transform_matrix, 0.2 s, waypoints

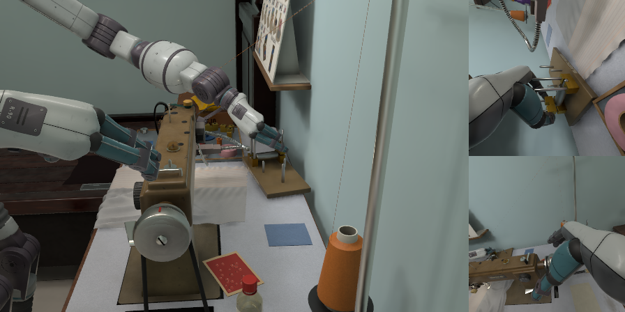R 552 -452 305, 12 70 -71, 98 -18 0, 119, tips 21 -14 152, 30 130 154, 6 130 155. L 835 155 67, 76 18 -63, -28 96 -6, 24, tips 21 -28 153, 22 -88 155, 9 -56 79. Base. Camera 750 -984 547, -3 91 -41, 100 3 -2
right matrix: 0.127 0.984 0.123 0.552 0.696 -0.177 0.696 -0.452 0.707 -0.003 -0.707 0.305; gripper: 0.119; thumb: 0.021 -0.014 0.152; index: 0.030 0.130 0.154; middle: 0.006 0.130 0.155
left matrix: -0.590 -0.277 0.759 0.835 -0.221 0.959 0.178 0.155 -0.777 -0.063 -0.627 0.067; gripper: 0.024; thumb: 0.021 -0.028 0.153; index: 0.022 -0.088 0.155; middle: 0.009 -0.056 0.079
base: 0.000 0.000 0.000

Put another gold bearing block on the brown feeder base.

right matrix: 0.127 0.984 0.124 0.552 0.695 -0.177 0.696 -0.452 0.707 -0.002 -0.707 0.306; thumb: 0.021 -0.013 0.152
left matrix: -0.589 -0.277 0.759 0.834 -0.221 0.959 0.178 0.155 -0.777 -0.063 -0.626 0.062; gripper: 0.009; thumb: 0.022 -0.044 0.150; index: 0.024 -0.071 0.151
